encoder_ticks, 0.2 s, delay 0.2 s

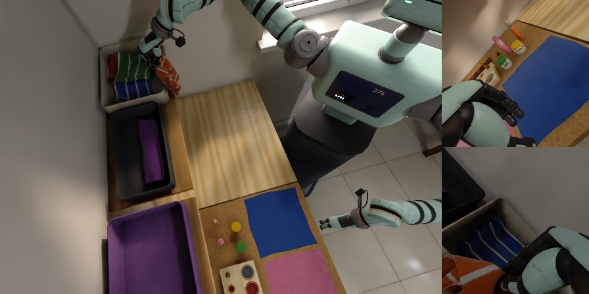R joints 75 122 -62 97 107 -77 64, 388 -621 464, 9 -8 -99, 75 -65 13, 0, tips 11 30 105, 17 42 105, 3 43 105. L joints 27 48 -33 119 67 -79 38, 430 163 123, 0 0 -100, -79 61 0, 26, tips 13 -20 104, 18 -59 105, 3 -58 105. Torso joints 299. Base. Camera 664 -105 955, -29 -28 -92, -58 81 -7
2901,3439,1341,3148,3263,1167,2771,0,11,30,105,17,42,105,3,43,105,2350,2599,1669,3403,2809,1152,2482,26,13,-20,104,18,-59,105,3,-58,105,299,0,0,2048

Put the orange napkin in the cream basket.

2895,3415,1333,3115,3228,1208,2755,0,13,44,101,17,35,103,4,38,103,2350,2599,1669,3403,2810,1151,2482,26,12,-19,105,18,-59,105,3,-59,105,299,0,0,2048
